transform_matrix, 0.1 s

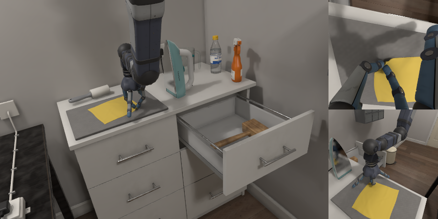R 338 -219 867, 1 0 -100, 89 46 0, 0, tips 0 -8 147, 112 0 132, 1 8 147, -111 0 132. Base. Camera -411 496 1359, 56 -69 -46, -80 -58 -11
matrix: -0.459 0.889 0.006 0.338 0.889 0.459 -0.002 -0.219 -0.005 0.004 -1.000 0.867; gripper: 0.000; thumb: 0.000 -0.008 0.147; index: 0.112 0.000 0.132; middle: 0.001 0.008 0.147; ring: -0.111 0.000 0.132
base: 0.000 0.000 0.000

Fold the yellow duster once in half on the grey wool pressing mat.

matrix: -0.459 0.889 0.004 0.337 0.889 0.459 -0.001 -0.218 -0.002 0.003 -1.000 0.864; thumb: 0.000 0.005 0.139; index: 0.106 0.000 0.137; middle: 0.000 -0.011 0.136; ring: -0.104 0.000 0.137
